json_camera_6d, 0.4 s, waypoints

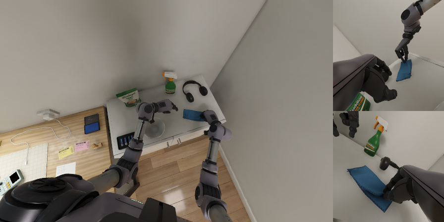R 261 38 832, -15 6 99, -16 -99 4, 0, tips 13 40 125, 21 51 126, 5 45 63, -12 42 56, -28 40 51. L 43 -3 781, 45 20 87, -85 40 35, 25, tips 15 -19 125, 23 -74 126, 5 -44 74, -11 -40 66, -27 -37 60. Base. Camera 870, 0 -36 -93
{"right": {"position": [0.261, 0.038, 0.832], "rotation": [-0.976, 0.152, -0.157, -0.160, -0.986, 0.038], "gripper": 0.000, "thumb": [0.013, 0.040, 0.125], "index": [0.021, 0.051, 0.126], "middle": [0.005, 0.045, 0.063], "ring": [-0.012, 0.042, 0.056], "little": [-0.028, 0.040, 0.051]}, "left": {"position": [0.043, -0.003, 0.781], "rotation": [0.278, 0.896, -0.346, -0.850, 0.397, 0.345], "gripper": 0.025, "thumb": [0.015, -0.019, 0.125], "index": [0.023, -0.074, 0.126], "middle": [0.005, -0.044, 0.074], "ring": [-0.011, -0.040, 0.066], "little": [-0.027, -0.037, 0.060]}, "base": [0.000, 0.000, 0.000]}

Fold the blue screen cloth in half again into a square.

{"right": {"position": [0.260, 0.033, 0.827], "rotation": [-0.975, 0.140, -0.174, -0.172, -0.968, 0.184], "gripper": 0.000, "thumb": [0.016, 0.054, 0.121], "index": [0.020, 0.038, 0.121], "middle": [0.005, 0.045, 0.063], "ring": [-0.012, 0.043, 0.055], "little": [-0.028, 0.040, 0.051]}, "left": {"position": [0.043, -0.003, 0.781], "rotation": [0.278, 0.896, -0.346, -0.850, 0.397, 0.345], "gripper": 0.025, "thumb": [0.015, -0.020, 0.125], "index": [0.023, -0.074, 0.126], "middle": [0.005, -0.044, 0.074], "ring": [-0.011, -0.040, 0.066], "little": [-0.027, -0.037, 0.060]}, "base": [0.000, 0.000, 0.000]}
